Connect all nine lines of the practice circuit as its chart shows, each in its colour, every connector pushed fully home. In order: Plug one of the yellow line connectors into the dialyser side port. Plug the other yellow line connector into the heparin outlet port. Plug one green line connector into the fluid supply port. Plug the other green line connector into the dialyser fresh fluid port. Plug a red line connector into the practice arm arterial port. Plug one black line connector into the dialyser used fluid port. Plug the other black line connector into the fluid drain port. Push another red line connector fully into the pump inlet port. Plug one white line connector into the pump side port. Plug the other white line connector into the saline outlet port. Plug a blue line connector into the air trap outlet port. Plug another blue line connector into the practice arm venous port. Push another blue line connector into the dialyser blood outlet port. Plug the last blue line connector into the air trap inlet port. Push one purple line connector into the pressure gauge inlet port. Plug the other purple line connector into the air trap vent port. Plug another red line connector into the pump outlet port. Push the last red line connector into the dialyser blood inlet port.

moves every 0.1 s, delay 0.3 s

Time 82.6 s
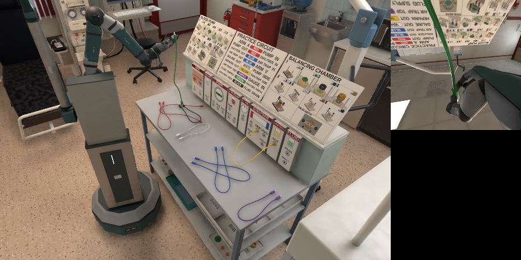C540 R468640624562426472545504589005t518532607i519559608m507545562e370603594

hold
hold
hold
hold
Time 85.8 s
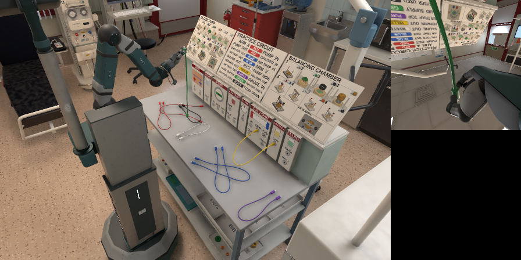C540 R490642579567426494513504599005t518532607i519559608m507545562e410604521

B428500495
B428500495
Rt501504497 B429500495
B431500495
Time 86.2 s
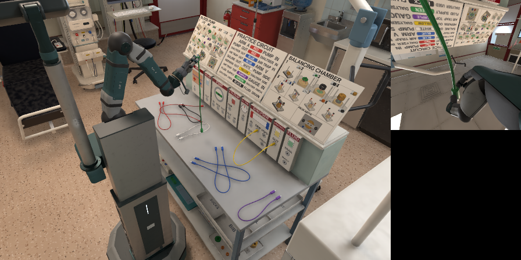C540 R511642550567426493515504599005t518532607i519559608m507545562e427604496

B434500495
B438500495
B442500496
B448500496
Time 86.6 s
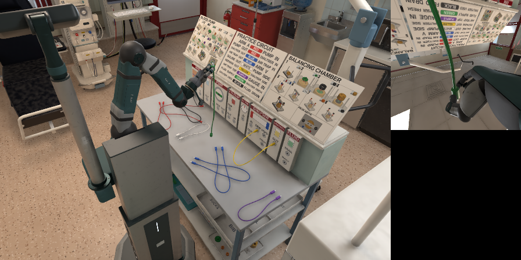C540 R528642525567426492516504599005t520532607i519559608m507545562e444604472

B454500497
B461500497
B469500498
B477500498
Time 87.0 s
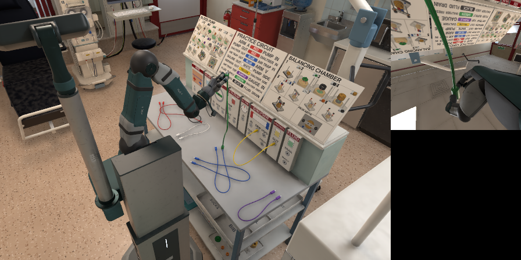C540 R540642508567426491517504598005t520532607i519559608m507545562e457604453

B485500499
hold
hold
hold
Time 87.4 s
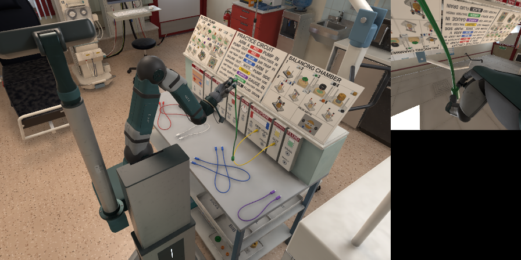C540 R546642498567426491518504598005t520532607i519559608m507545562e464604444

hold
hold
hold
hold
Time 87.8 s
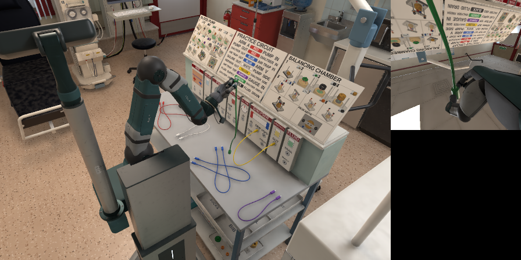C540 R546642498567426491518504598005t520532607i519559608m507545562e464604444

hold
hold
hold
hold
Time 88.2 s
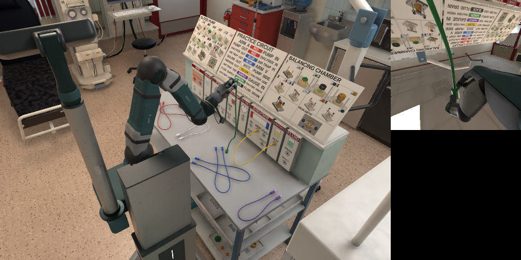C540 R546642499567426491518504598005t520532607i519559608m507545562e464604444

hold
hold
Rt498504497
hold
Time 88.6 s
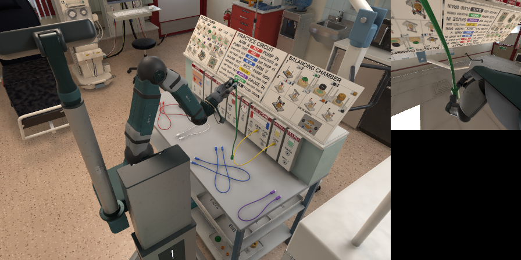C540 R546642499567426491518504598005t520532607i519559608m507545562e464604444

hold
hold
hold
hold
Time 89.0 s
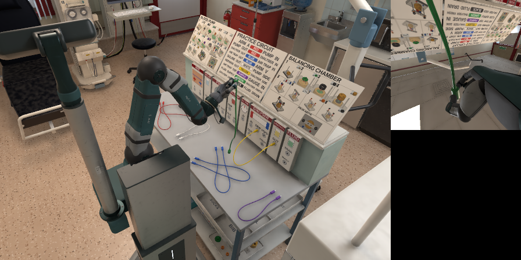C540 R546642499567426491518504598005t519532607i519559608m507545562e464604444

hold
R498500508500498500500
R496500516500496501500
R496501522500495501500
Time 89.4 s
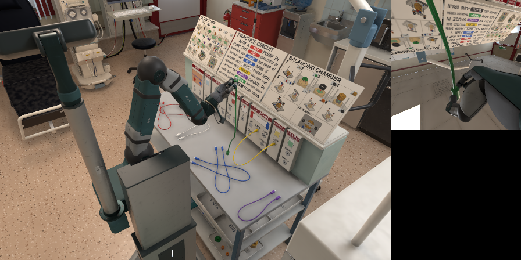C540 R546642499567426491518504598005t519532606i519559608m507545562e464604444

R495501524500494501500
R494501525500494501500
R493500526500494501500
R492500530500493502500
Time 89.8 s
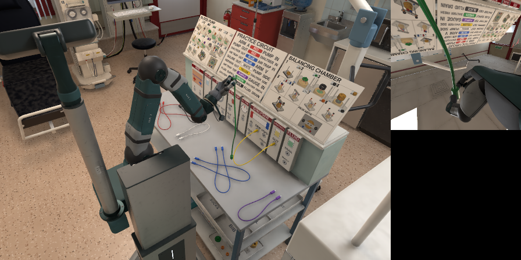C540 R544643508568427496510503599005t519532606i519559608m507545562e464605447

R491500535500492502500
R488500541499491502500t499505497i501489493
R486501546499491502500t499508496i501488492
R485502548499490502500t500510495i503486491
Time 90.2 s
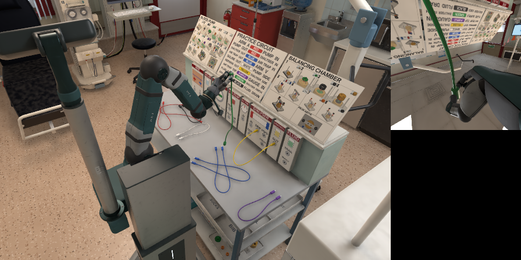C540 R542643519570429501501503600005t519532606i519559608m507545562e465606451

R485503548500490503500t500512494i504484490
R486503547499491503500t500514492i504483488
R487501543499492502500t500516491i504481487
R488500535499494502500
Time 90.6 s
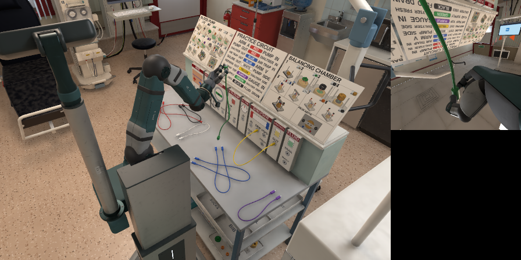C540 R537644539571431511488503599005t519532607i518559608m507545562e466609458

R490500528499495502500
R492500525500496501500
R492501525500496501500t499514492i503483488
R493501526499496502500t499510495i502486491m500500499
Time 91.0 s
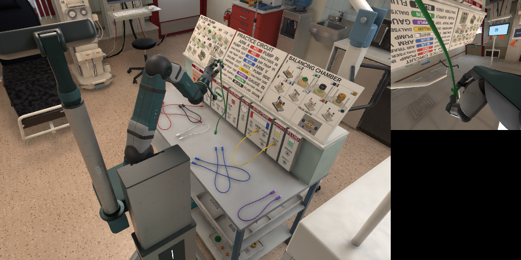C540 R532644556572433519478503597005t519532607i519559608m507545562e466611464

R494501524499496502500t498505497i501490494
R496500515
hold
R499500501t499504497m500500501
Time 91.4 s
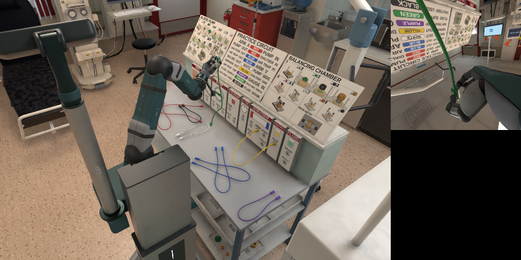C540 R530645565572435523473503596005t518532607i520559608m507545562e466614468

hold
hold
hold
hold
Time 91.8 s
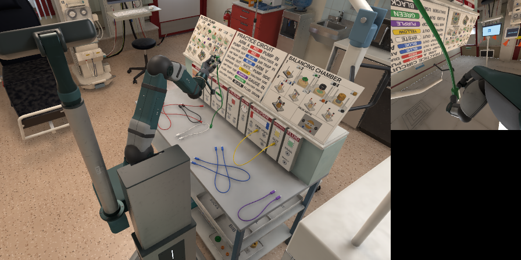C540 R530645567572435523472503596006t518532607i518559608m507545562e466614469

R499499500
hold
hold
hold
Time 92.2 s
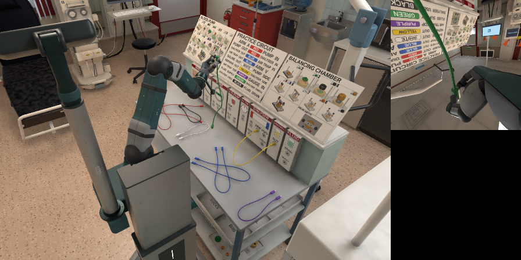C540 R530645567572435523472504596006t518532607i518559608m507545562e466614469

hold
R500500500
hold
hold
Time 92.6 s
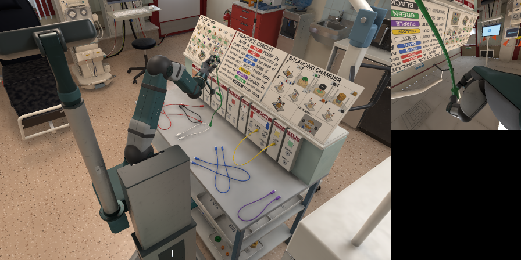C540 R530645567572435523472504596006t518532607i518559608m507545562e466614469

hold
hold
hold
hold
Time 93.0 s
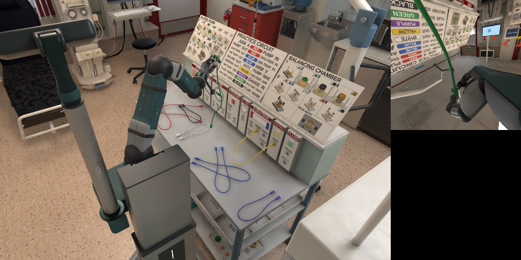C540 R530645567572435523472504596006t518532607i518559608m507545562e466614469

hold
hold
hold
hold
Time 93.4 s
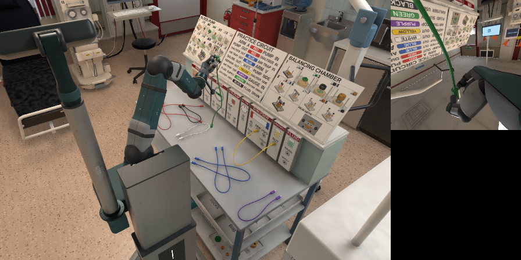C540 R530645567572435523472504596006t518532607i518559608m507545562e466614469

hold
R500507500
R500515500500500499500
R500522500500501499500
R501528498500501498500
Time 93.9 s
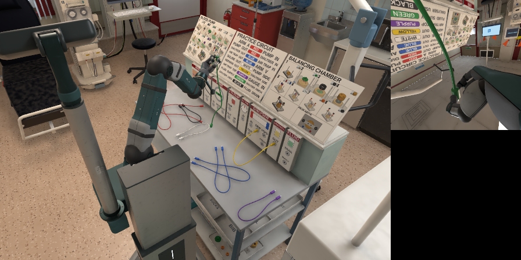C540 R530646567572435523472504596006t518532607i518559608m507545562e466615470

R503535495500502497500
R506542493499503497500
R508546489498505496500
R511546484497506496500
